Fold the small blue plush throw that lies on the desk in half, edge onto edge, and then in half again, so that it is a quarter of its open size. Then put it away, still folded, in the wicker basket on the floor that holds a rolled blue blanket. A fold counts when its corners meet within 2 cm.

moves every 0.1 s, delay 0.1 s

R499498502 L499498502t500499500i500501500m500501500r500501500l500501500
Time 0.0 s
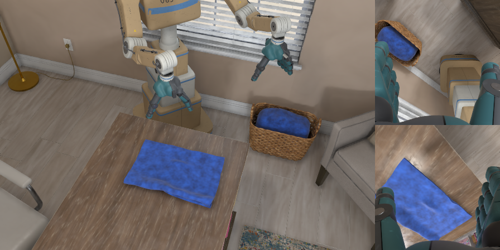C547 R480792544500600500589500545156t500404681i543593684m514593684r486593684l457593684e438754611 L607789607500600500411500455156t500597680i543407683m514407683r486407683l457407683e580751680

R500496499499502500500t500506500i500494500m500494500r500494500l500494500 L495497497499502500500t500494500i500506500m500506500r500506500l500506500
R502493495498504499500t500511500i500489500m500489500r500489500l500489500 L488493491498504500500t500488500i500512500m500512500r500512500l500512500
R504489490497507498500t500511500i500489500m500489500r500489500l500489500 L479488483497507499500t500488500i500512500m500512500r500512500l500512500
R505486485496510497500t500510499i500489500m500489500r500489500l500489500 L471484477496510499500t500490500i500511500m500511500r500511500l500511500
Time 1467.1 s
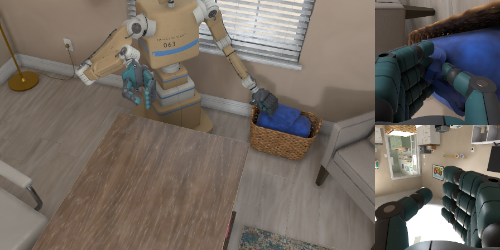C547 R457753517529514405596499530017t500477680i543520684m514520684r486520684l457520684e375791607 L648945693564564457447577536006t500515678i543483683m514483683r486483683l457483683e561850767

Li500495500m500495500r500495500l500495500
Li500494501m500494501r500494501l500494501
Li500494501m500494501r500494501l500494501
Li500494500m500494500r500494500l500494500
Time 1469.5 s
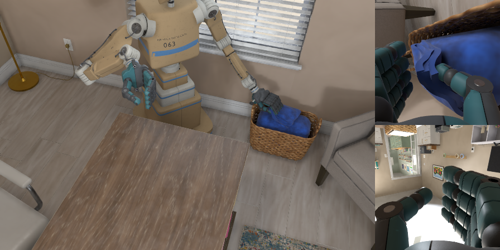C547 R457753517529514405596499530017t500477680i543520684m514520684r486520684l457520684e375791607 L648945693564564457447577536049t500508676i543434683m514434683r486434683l457434683e561850767

Li500495500m500495500r500495500l500495500
Li500496500m500496500r500496500l500496500
hold
Li500497500m500497500r500497500l500497500
L498499500500500501500i500497500m500497500r500497500l500497500
L495500500
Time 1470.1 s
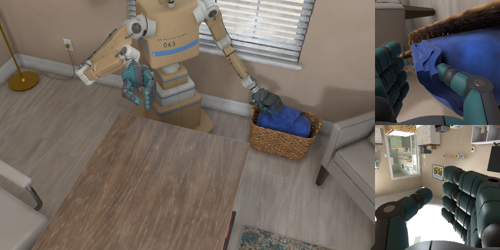C547 R457753517529514405596499530017t500477680i543520684m514520684r486520684l457520684e375791607 L648945693563564457447577536055t500508676i543427683m514427683r486427683l457427683e561850767

L494500501501500501500i500497500m500497500r500497500l500497500
L493500501501500502500
L494499500501500502500i500498500m500498500r500498500l500498500
L494500501
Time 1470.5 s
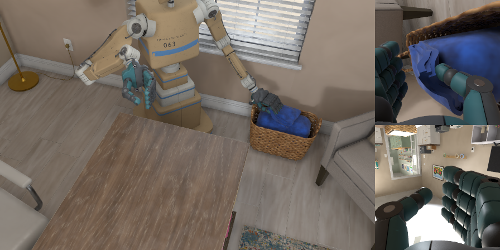C547 R457753517529514405596499529017t500477680i543520684m514520684r486520684l457520684e375791607 L645945693562566458445575537058t500508676i543424683m514424683r486424683l457424683e559850768

L494499501501500502500i500499500m500499500r500499500l500499500
L493499501
L493499500501500502500
L493499501502500502500
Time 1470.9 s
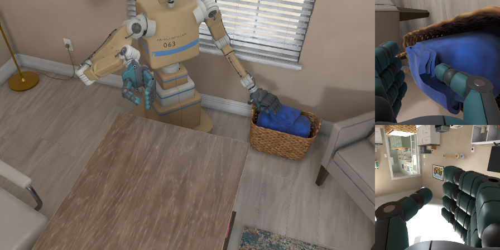C547 R457753517529514405596499529017t500477680i543520684m514520684r486520684l457520684e375791607 L643946693560568459444573538059t500508676i543424683m514424683r486424683l457424683e558850769

L494499500
L494499500501500502500
L494499500
L494498500501500502500
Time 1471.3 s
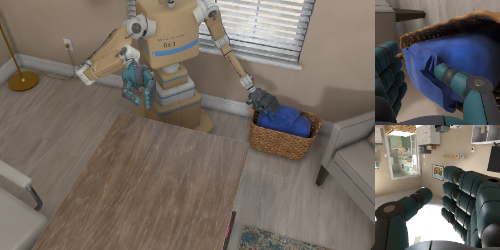C547 R457753517529514405596499529017t500477680i543520684m514520684r486520684l457520684e375791607 L640946693558571460442571540059t500508676i543423683m514424683r486423683l457423683e557850770

L493498501501500502500
L494497500501501502500
L494499502
L494498500501500501500
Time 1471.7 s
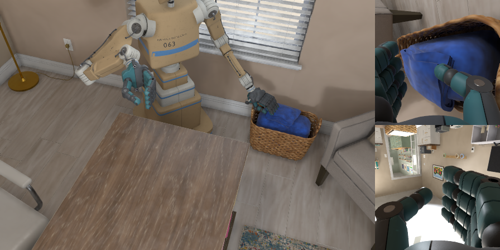C547 R456753517529514405596499529017t500477680i543520684m514520684r486520684l457520684e375791607 L637945694556573461440568541059t500508676i543423683m514423683r486423683l457423683e556850771

L495498500501500501500
hold
hold
hold
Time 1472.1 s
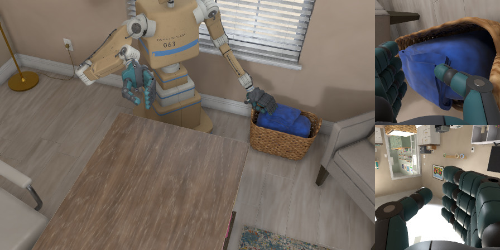C547 R457753517529514405596499530017t500477680i543520684m514520684r486520684l457520684e375791607 L636945694556574462439567542059t500508676i543423683m514423683r486423683l457423683e555850772

hold
L502492500500499502500t500508502i500517501m500517501r500517501l500517501
L504486499501498504500t500543505i500525500m500525500r500525500l500525500
L504484499502498504500t500544505i500517500m500517500r500517500l500517500
L505485499502498504500t500548503i500501499m500501499r500501499l500501499
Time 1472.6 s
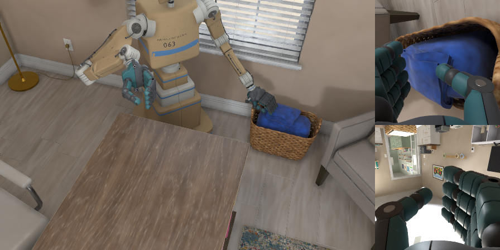C547 R457753517529513405596499529017t500477680i543520684m514520684r486520684l457520684e375791607 L637942693553576464436564542057t500523680i543441684m514441684r486441684l457441684e558848773

L507486498501497505500t500536500i500493500m500493500r500493500l500493500
L509486497501497505500i500493500m500493500r500493500l500493500
L510487497502497505500
L511489498502497505500
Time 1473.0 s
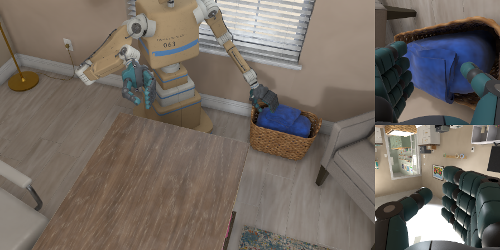C547 R457753517529513405596499530017t500477680i543520684m514520684r486520684l457520684e375791607 L640936692549581468430559540100t500562681i543437684m514437684r486437684l457437684e564845773

L512491498502497505500t500504499
L514491498503497505500
L514491497503498506500
L513492497502498506500
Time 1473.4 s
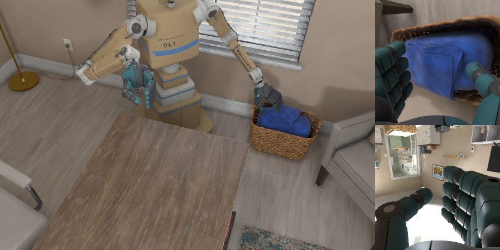C547 R457753517529514405596499530017t500477680i543520684m514520684r486520684l457520684e375791607 L645933691544586474424551539105t500567681i543436684m514436684r486436684l457436684e573843770

L514493497502497505500
L514493497502497504500
L514494497502498504500
L514495498502498504500
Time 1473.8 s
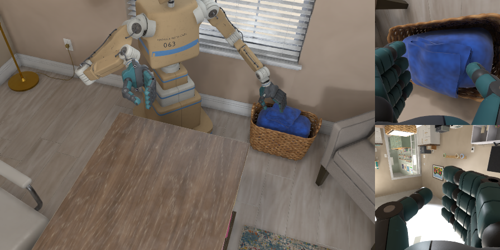C547 R457753517529514405596499530017t500477680i543520684m514520684r486520684l457520684e375791607 L651931690538590478418544538106t500567680i543436684m514436684r486436684l457436684e580841765

L515496498502498504500
L515497498502498504500
L514498497502499504500
L513497498502499503500
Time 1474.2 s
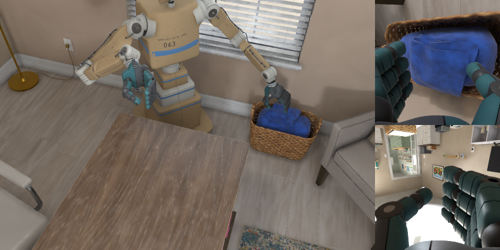C547 R457753517529514405596500530017t500477680i543520684m514520684r486520684l457520684e375790607 L658930688532593482415537537106t500568680i543436684m514436684r486436684l457436684e586839758

L507498499
L502498500
L499498501500500500500
hold
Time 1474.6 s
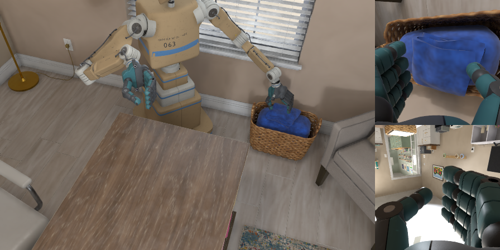C547 R457753517529514405596500530017t500477680i543520684m514520684r486520684l457520684e375790607 L661930688530594483414535537106t500568680i543436684m514436684r486436684l457436684e588838756

hold
L501500499
L502502498500501499500
L503503497500502498500
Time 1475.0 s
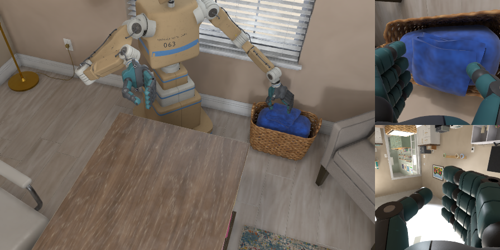C547 R457753517529514405596500529017t500477680i543520684m514520684r486520684l457520684e375790607 L661931687531594483414535538106t500568680i543436684m514436684r486436684l457436684e588838755

L503502497
L503502497500501499500
L503503498500502498500
L502503498
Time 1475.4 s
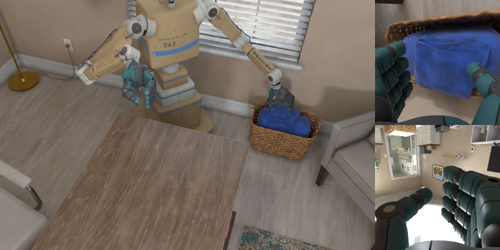C547 R457753517529514405596500530017t500477680i543520684m514520684r486520684l457520684e375790607 L663933686532593482416537540106t500568680i543436684m514436684r486436684l457436684e588839752

L502503498500501499500
L502503498500502499500
L501503498500502498500
L501503498
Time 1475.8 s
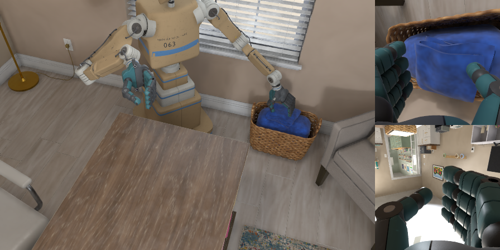C547 R457753517529514405596500530017t500477680i543520684m514520684r486520684l457520684e375790607 L664935685533592482418538542106t500568680i543436684m514436684r486436684l457436684e587840750

L500504498500501499500
L500504499500502499500
L500503500
L500501500500501499500
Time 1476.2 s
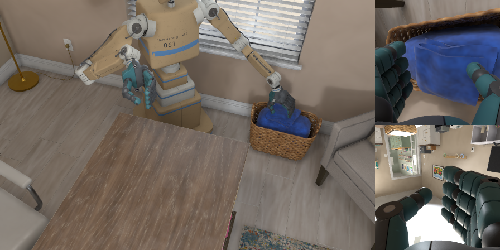C547 R457753517529514405596500530017t500477680i543520684m514520684r486520684l457520684e375790607 L664938684534592481419539544106t500568680i543436684m514436684r486436684l457436684e587841748

L500499500500500499500
hold
L499498500
hold
L499500501
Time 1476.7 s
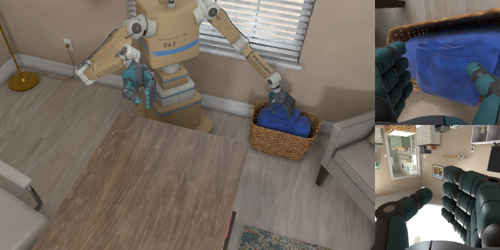C547 R457753517529514405596500529017t500477680i543520684m514520684r486520684l457520684e375790607 L664938684535592481419539544106t500568680i543436684m514436684r486436684l457436684e586841748

L499501501
L499501500
L500500500
L500501501
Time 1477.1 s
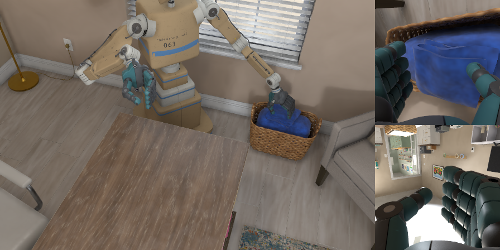C547 R457753517529514405596500530017t500477680i543520684m514520684r486520684l457520684e375790607 L664939684535592481419539544106t500568680i543436684m514436684r486436684l457436684e586841747

L499501501
hold
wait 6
L499499501
L500501502
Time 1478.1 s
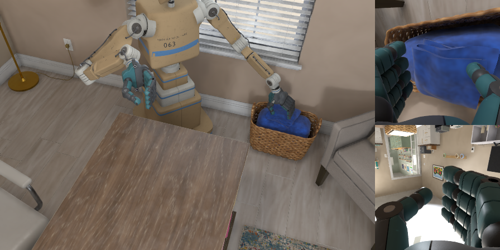C547 R457753517529514405596500530017t500477680i543520684m514520684r486520684l457520684e375790607 L664940684535592481419539544106t500568680i543436684m514436684r486436684l457436684e586842747

L500503502
L500502501
hold
hold
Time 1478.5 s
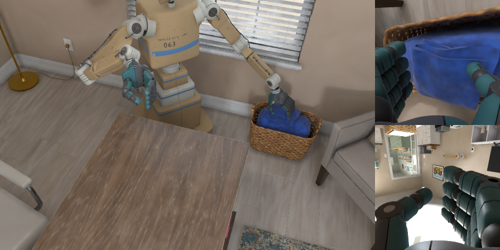C547 R457753517529514405596500530017t500477680i543520684m514520684r486520684l457520684e375790607 L664941685535592481419539544105t500567680i543436684m514436684r486436684l457436684e586842746

hold
L498499501
L497499501
L497499501
L497499501
L496499501
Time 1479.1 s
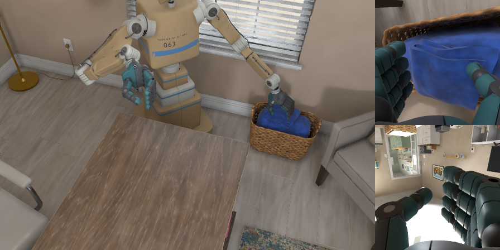C547 R457753517529514405596500529017t500477680i543520684m514520684r486520684l457520684e375790607 L663941685535592481419539544105t500567680i543436684m514436684r486436684l457436684e585842747

L496499501
L497499500t500501500
L498499500
L498499500
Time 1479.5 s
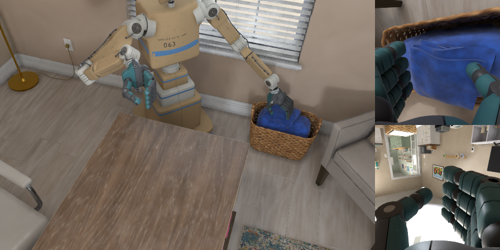C547 R457753517529514405596500529017t500477680i543520684m514520684r486520684l457520684e375790607 L662942685535592481419539544105t500567680i543436684m514436684r486436684l457436684e585843748

hold
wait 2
L499499500
L497500500t500502500
L496500500
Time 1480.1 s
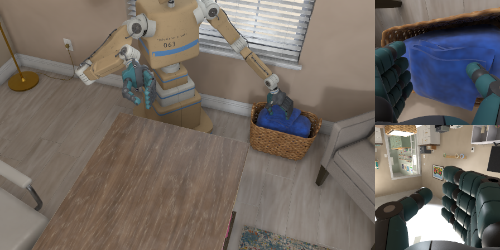C547 R457753517529514405596500530017t500477680i543520684m514520684r486520684l457520684e375790607 L662942685535592481419539544105t500567680i543436684m514436684r486436684l457436684e584843748

L497500499
L497500499
L496500499
hold
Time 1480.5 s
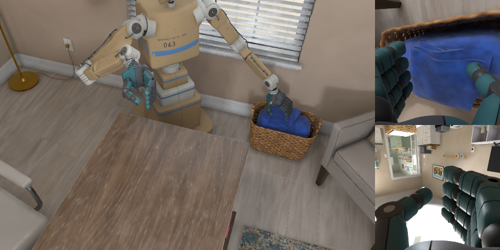C547 R457753517529514405596500530017t500477680i543520684m514520684r486520684l457520684e375790607 L660942685535592481419539544106t500568680i543436684m514436684r486436684l457436684e584843748

L497499499
hold
L498499500
hold
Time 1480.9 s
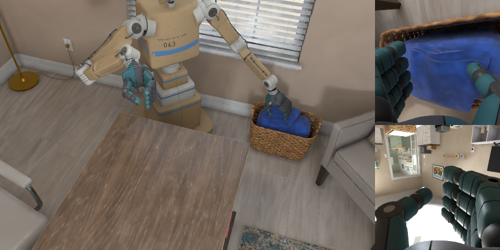C547 R457753517529514405596500529017t500477680i543520684m514520684r486520684l457520684e375790607 L659943684535592481419539544106t500568680i543436684m514436684r486436684l457436684e583844748

hold
L500499500t500501500
L499500499
L498500498
L498500498
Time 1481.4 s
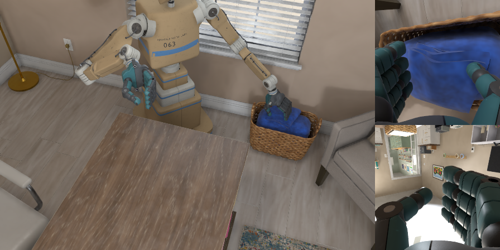C547 R457753517529514405596500530017t500477680i543520684m514520684r486520684l457520684e375790607 L659943684534592481419539544106t500568680i543436684m514436684r486436684l457436684e583844747

L498500498
L498500498
hold
hold
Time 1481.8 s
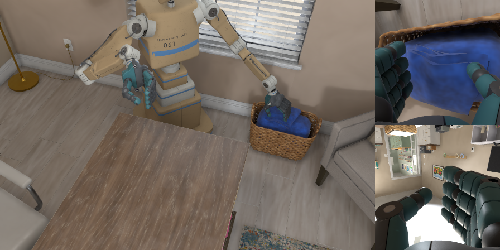C547 R457753517529514405596500530017t500477680i543520684m514520684r486520684l457520684e375790607 L658944683535592481419539544106t500568680i543436684m514436684r486436684l457436684e583844746

hold
Lt500500499
L500498500
L500496500
L500494500
L500494500t500500501
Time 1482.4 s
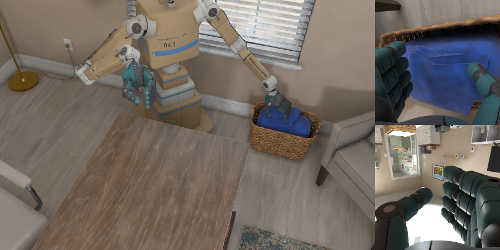C547 R457753517529514405596500530017t500477680i543520684m514520684r486520684l457520684e375790607 L658943683535592481419539544106t500568680i543436684m514436684r486436684l457436684e583844747

L500494501
L501494503
L502495504
L502495504
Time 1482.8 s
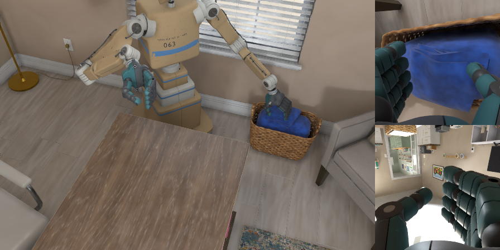C547 R457753517529514405596500530017t500477680i543520684m514520684r486520684l457520684e375790607 L659941683535592481419539544106t500568681i543436684m514436684r486436684l457436684e583844749

L502496503
L502497504
L502498504
L502500503
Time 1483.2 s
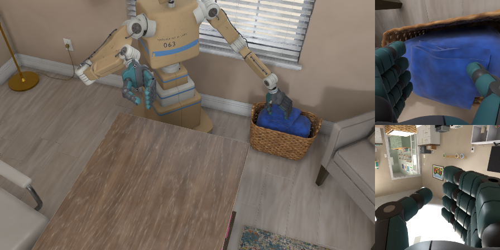C547 R457753517529514405596500530017t500477680i543520684m514520684r486520684l457520684e375790607 L660940685535592481419539544106t500568681i543436684m514436684r486436684l457436684e584843750

L501502502
L500503501
L500503502
hold
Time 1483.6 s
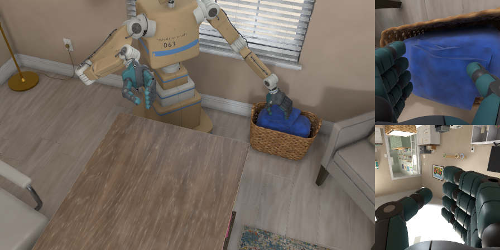C547 R457753517529514405596500530017t500477680i543520684m514520684r486520684l457520684e375790607 L661942686535592481419539544106t500568681i543436684m514436684r486436684l457436684e584843748

L500500501
hold
hold
L499500500
Lt500499499
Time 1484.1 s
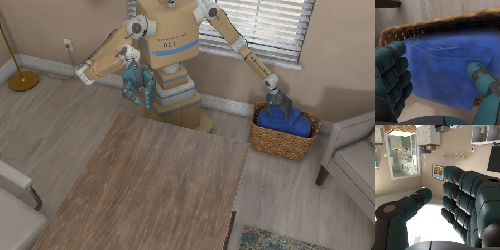C547 R457753517529514405596500530017t500477680i543520684m514520684r486520684l457520684e375790607 L661943686534592481419539544106t500568681i543436684m514436684r486436684l457436684e584843748

L499501499
L499502498
L499501498
L499500497
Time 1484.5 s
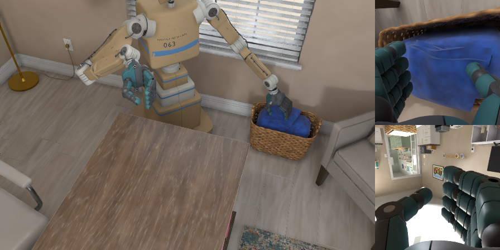C547 R457753517529514405596499530017t500477680i543520684m514520684r486520684l457520684e375790607 L660943685534592482419539544105t500567680i543436684m514436684r486436684l457436684e584843747

L499501497t500501500
L499501497
L499501498
L498502498
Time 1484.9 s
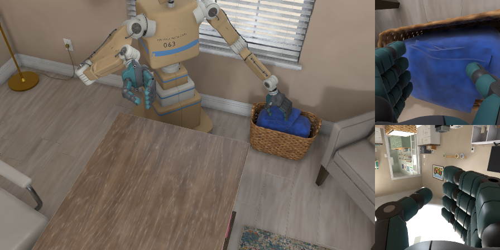C547 R457753517529514405596499530017t500477680i543520684m514520684r486520684l457520684e375790607 L660944684534592482419539544105t500566680i543436684m514436684r486436684l457436684e584844746

Lt500502501
hold
hold
L500500502
